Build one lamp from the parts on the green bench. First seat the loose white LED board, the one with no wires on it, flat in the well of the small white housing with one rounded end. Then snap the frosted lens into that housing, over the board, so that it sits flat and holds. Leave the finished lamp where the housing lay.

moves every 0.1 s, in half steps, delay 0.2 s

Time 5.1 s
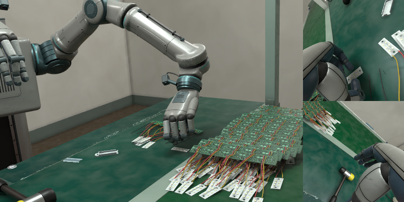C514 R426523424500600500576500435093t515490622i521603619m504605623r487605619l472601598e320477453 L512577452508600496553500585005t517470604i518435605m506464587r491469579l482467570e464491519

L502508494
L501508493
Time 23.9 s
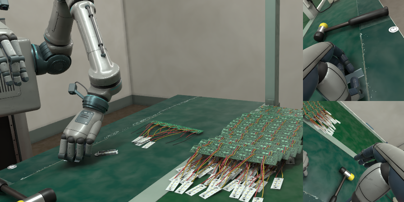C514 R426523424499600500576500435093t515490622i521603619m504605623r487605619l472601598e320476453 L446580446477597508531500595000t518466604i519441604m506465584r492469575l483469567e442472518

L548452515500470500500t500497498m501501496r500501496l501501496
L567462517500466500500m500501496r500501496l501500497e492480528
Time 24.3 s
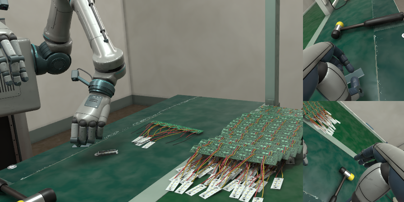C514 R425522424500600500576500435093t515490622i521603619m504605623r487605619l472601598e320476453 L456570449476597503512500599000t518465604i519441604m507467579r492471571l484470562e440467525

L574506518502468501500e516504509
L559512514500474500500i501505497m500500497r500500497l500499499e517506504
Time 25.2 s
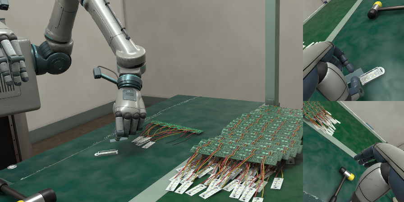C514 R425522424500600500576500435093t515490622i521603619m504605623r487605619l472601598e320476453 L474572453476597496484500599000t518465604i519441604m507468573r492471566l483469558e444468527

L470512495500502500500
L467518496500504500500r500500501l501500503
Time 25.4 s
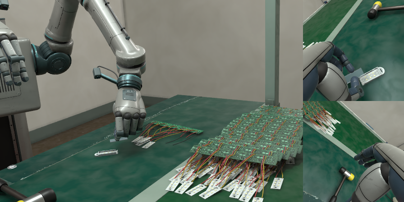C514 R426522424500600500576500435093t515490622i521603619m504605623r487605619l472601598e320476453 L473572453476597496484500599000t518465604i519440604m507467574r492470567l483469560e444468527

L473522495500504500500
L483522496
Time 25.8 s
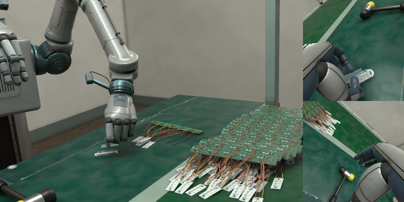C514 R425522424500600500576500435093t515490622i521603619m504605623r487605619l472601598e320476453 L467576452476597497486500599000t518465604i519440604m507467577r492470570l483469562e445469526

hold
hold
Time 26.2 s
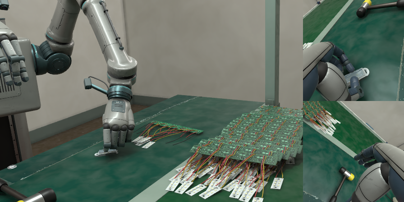C514 R425522424500600500576500435093t515490622i521603619m504605623r487605619l472601598e320476453 L466578452476597497487500599000t518465604i519440604m507467577r492470570l483469562e446470526

L502502501500486500500
L500504503500488500500
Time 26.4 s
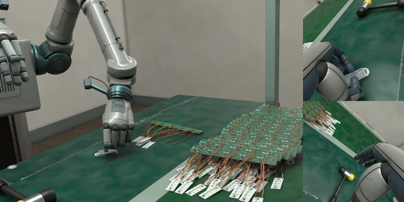C514 R426523424500600500576500435093t515490622i521603619m504605623r487605619l472601598e320476453 L466578452476597496484500599000t518465604i519440604m507467577r492470570l483469562e446469527

L499504502
L500504500
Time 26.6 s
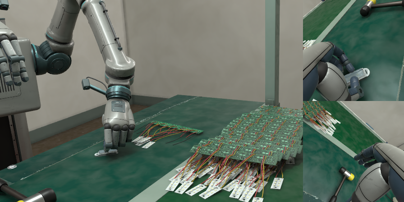C514 R425522424500600500576500435093t515490622i521603619m504605623r487605619l472601598e320476453 L466579452476597495479500598000t518465604i519440604m507467577r492470570l483469562e447469527

L501506498
L501506498e501504493
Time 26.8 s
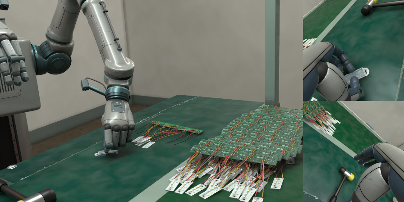C514 R426522424500600500576500435093t515490622i521603619m504605623r487605619l472601598e320476453 L466579452476597495479500598000t518465604i519440604m507467577r492470570l483469562e447469528

L500500500
hold
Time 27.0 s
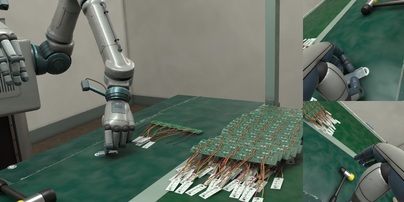C514 R425522424500600500576500435093t515490622i521603619m504605623r487605619l472601598e320476453 L466579452476597495479500598000t518465603i519440604m507467577r492470570l483469562e447469527

L500500500
hold
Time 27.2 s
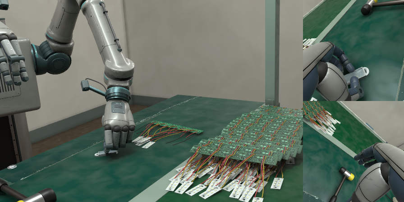C514 R425523424500600500576500435093t515490622i521603619m504605623r487605619l472601598e320476453 L466579452476597495479500598000t518465603i519440604m507467577r492470570l483469562e446469527

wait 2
Lt500499500i500502499m500500501l500500501
Lt500499500i500501500m500500501r500500499l500500501
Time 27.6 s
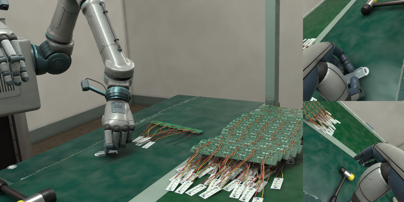C514 R425522424500600500576500435093t515490622i521603619m504605623r487605619l472601598e320476453 L466579452476597495479500598000t518465603i519440604m507467577r492470570l483469562e446469527

Lt500502500i500498500m500500499r500500501l501500500
Lt500504500i500496500m500500499r500500501l501500500
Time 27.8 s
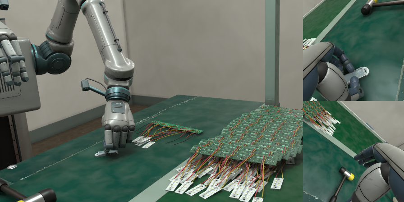C514 R425522424500600500576500435093t515490622i521603619m504605623r487605619l472601598e320476453 L466579452476597495479500598000t518465604i519440604m507467577r492470570l483469562e446469527

Lm500499500
Lm500500502r500500501l500500502
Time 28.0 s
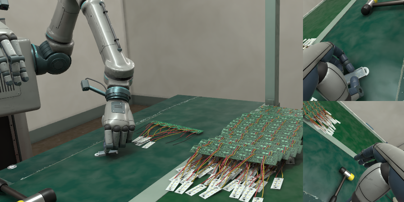C514 R425522424500600500576500435093t515490622i521603619m504605623r487605619l472601598e320476453 L466579452476597495479500598000t518466604i519439604m507467577r492470571l483469562e446469527

Li499498501m500500502
hold
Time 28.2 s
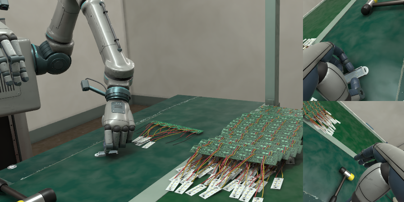C514 R425523424500600500576500435093t515490622i521603619m504605623r487605619l472601598e320476453 L466579452476597495479500598003t518469604i519437604m507466577r492470571l483469562e446469527

L500498500
hold
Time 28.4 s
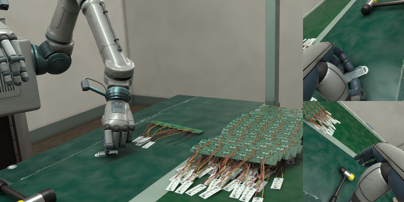C514 R425522424500600500576500435093t515490622i521603619m504605623r487605619l472601598e320476453 L466579452476597495479500598003t518469604i518436604m507467579r492470572l483469564e446469527

L500498500m500499502r500500501l500499501
L500496503m500499503r499499503l500500502
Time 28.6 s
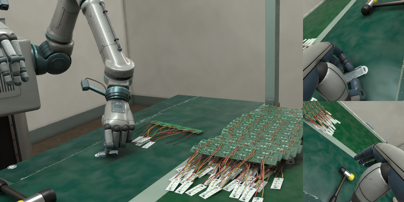C514 R426523424500600500576500435093t515490622i521603619m504605623r487605619l472601598e320476453 L466579452476597495479500598003t518469604i518435605m507467579r492470572l483469564e446469527

L499494510m499499504l500500502
L499496520m499499504r499499503l500500502
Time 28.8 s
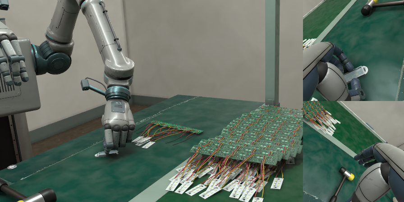C514 R426523424500600500576500435093t515490622i521603619m504605623r487605619l472601598e320476453 L466579452476597495479500598004t518469604i518435605m507466580r492470574l483469565e446469527

L499498523r500499503l500499502
L498500514m500499503l500499502
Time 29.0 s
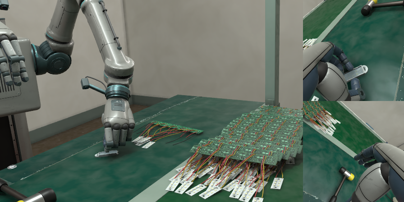C514 R425523424500600500576500435093t515490622i521603619m504605623r487605619l472601598e320476453 L466578454476597495479500598004t518469604i518435605m506466583r491469576l483469566e446468529

Lm500499503l500499504
L500500500
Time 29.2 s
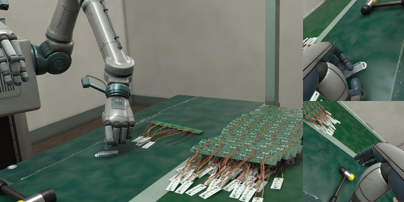C514 R426522424500600500576500435093t515490622i521603619m504605623r487605619l472601598e320476453 L466578456477597495479500598004t518469604i518435605m506465584r491469577l483468567e446468531

hold
L501500498m500499501
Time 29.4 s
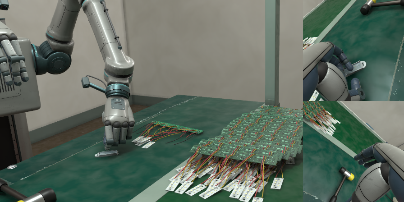C514 R425523424500600500576500435093t515490622i521603619m504605623r487605619l472601598e320476453 L466578456476597495479500598005t518469604i518435605m506465586r492468578l482468569e446468531

L503504497
L504508495
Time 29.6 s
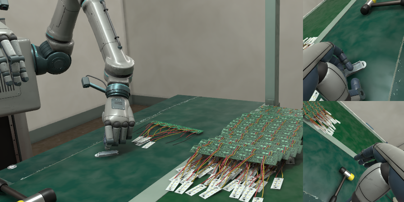C514 R425523424500600500576500435093t515490622i521603619m504605623r487605619l472601598e320476453 L466578456476597495479500598005t518469604i518435605m506464586r492468578l482468570e446468531

L504508495
L501508498
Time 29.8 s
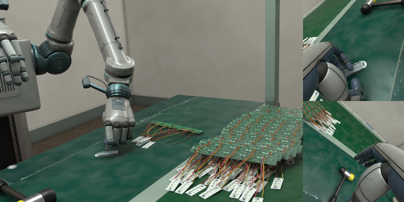C514 R425522424500600500576500435093t515490622i521603619m504605623r487605619l472601598e320476453 L467579455476597495479500598005t518469604i518435605m506464587r492468578l482468570e447468530

L500510500
L500512500
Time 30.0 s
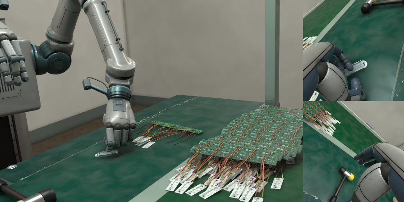C514 R425522424500600500576500435093t515490622i521603619m504605623r487605619l472601598e320476453 L467579455476597495479500598004t518469604i518436604m506464587r492468578l482468570e448469530

L500500500
hold
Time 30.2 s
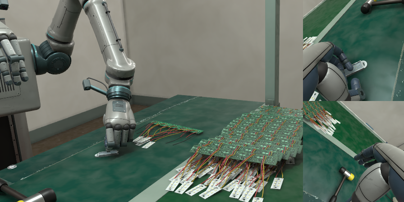C514 R425522424500600500576500435093t515490622i521603619m504605623r487605619l472601598e320476453 L467580455477597494479501598004t518469604i519437603m506464587r492468578l482468570e448469530

Li499499502
hold
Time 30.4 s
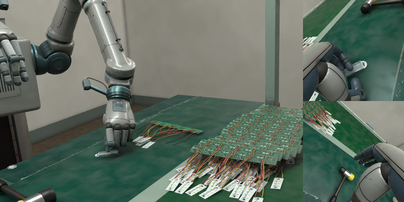C514 R425522424500600500576500435093t515490622i521603619m504605623r487605619l472601598e320476453 L467579455476597495479500598005t518469604i518436604m506464587r492468578l482468570e448469530

Li499499502
hold
L502502501
L502492501
L500480503i499498501
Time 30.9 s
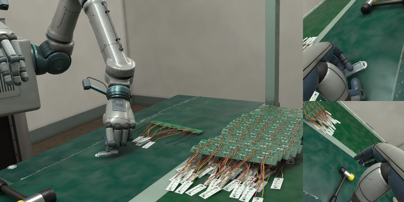C514 R425522424500600500576500435093t515490622i521603619m504605623r487605619l472601598e320476453 L467579455477597495479500598004t518469604i518436605m506464587r492468578l482468570e447469530

L503458505i500499500
L509440511t499506500i499495499
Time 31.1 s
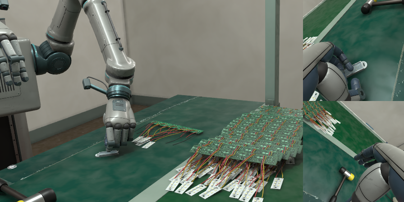C514 R426523424499600500576500435093t515490622i521603619m504605623r487605619l472601598e320476453 L467578455476597495479500598005t518469604i518435606m506464587r492468578l482468570e446467530

L516436519t498517504i498484502
L520442525t498519513i497479513
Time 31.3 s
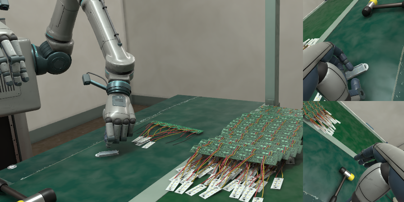C514 R426523424499600500576500435093t515490622i521603619m504605623r487605619l472601598e320476453 L468572456477597495479500598006t518469604i518434606m506464587r492468578l482468570e441464532

L527450533t498530517i498472513e470484519
L530460536t500525512i500480508
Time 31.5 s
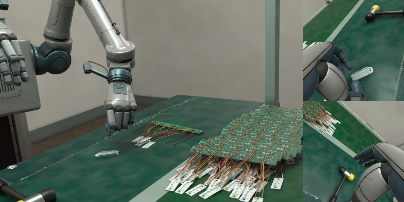C514 R425522424500600500576500435093t515490622i521603619m504605623r487605619l472601598e320476453 L469567457477597495479500598015t517476605i517429606m506464587r492468578l482468570e439463533

L520478522t500518505
L506492508t500508500i501494499
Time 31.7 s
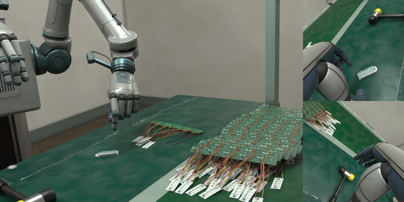C514 R426523424500600500576500435093t515490622i521603619m504605623r487605619l472601598e320477453 L473560462477597495479500598048t516497620i515406619m506464587r492468578l482468570e435461537

hold
Lt499501500
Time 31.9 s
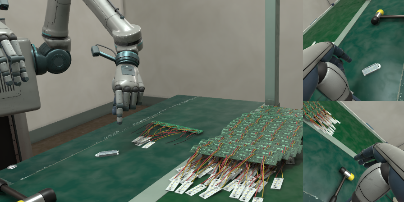C514 R425522424500600500576500435093t515490622i521603619m504605623r487605619l472601598e320477453 L474558464477597494479500598061t516508622i515400619m506464587r492468578l482468570e435460538

hold
Li500499500
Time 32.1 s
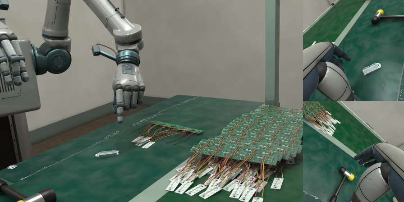C514 R426523424500600500576500435093t515490622i521603619m504605623r487605619l472601598e320476453 L474558464476597495479500598064t516509622i516398619m506464587r492468578l482468570e434460538

hold
hold
hold
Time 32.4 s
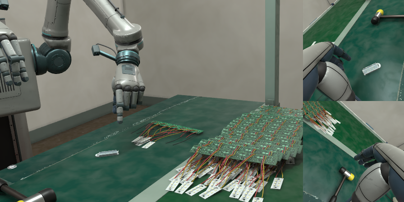C514 R425522424500600500576500435093t515490622i521603619m504605623r487605619l472601598e320476453 L474558464476597495479500598065t515510622i516397618m506464587r492468578l482468570e434460538

hold
hold
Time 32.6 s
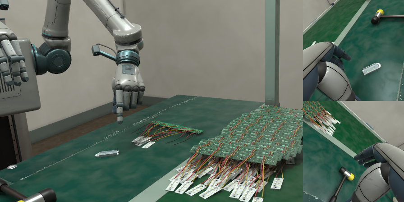C514 R425523424500600500576500435093t515490622i521603619m504605623r487605619l472601598e320476453 L474558464476597495479500598065t515510622i516396618m506464587r492468578l482468570e434460538

hold
hold
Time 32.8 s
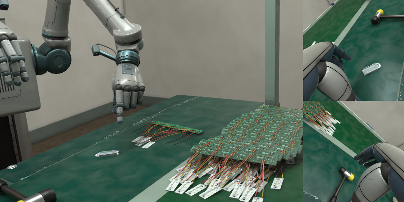C514 R425522424500600500576500435093t515490622i521603619m504605623r487605619l472601598e320476453 L474558464476597495479500598065t515510622i516396618m506464587r492468578l482468570e434460538

hold
hold
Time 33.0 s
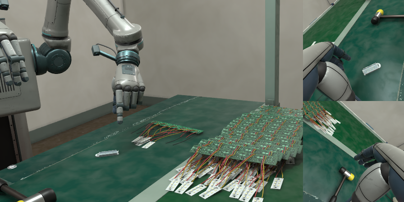C514 R425523424500600500576500435093t515490622i521603619m504605623r487605619l472601598e320476453 L474558464476597495479500598065t515510622i516396618m506464587r492468578l482468570e434460538

hold
hold
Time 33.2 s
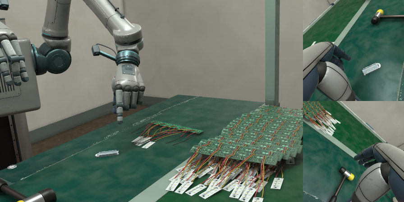C514 R425523424500600500576500435093t515490622i521603619m504605623r487605619l472601598e320476453 L474558464477597495479500598065t515510622i516396618m506464587r492468578l482468570e434460538

done
